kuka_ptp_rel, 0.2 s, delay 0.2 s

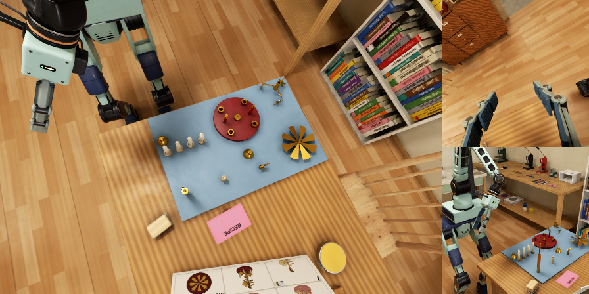R joints 0 11 10 125 -53 56 -34, 433 -114 272, 13 -62 -77, -96 10 -25, 77. Torso joints 346. Base. Camera 737 122 701, -22 19 -96, 36 93 10

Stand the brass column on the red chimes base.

PTP_REL {A1 0.61, A2 5.09, A3 1.29, A4 -8.26, A5 5.36, A6 1.13, A7 -4.04}
GRIP(76.2)
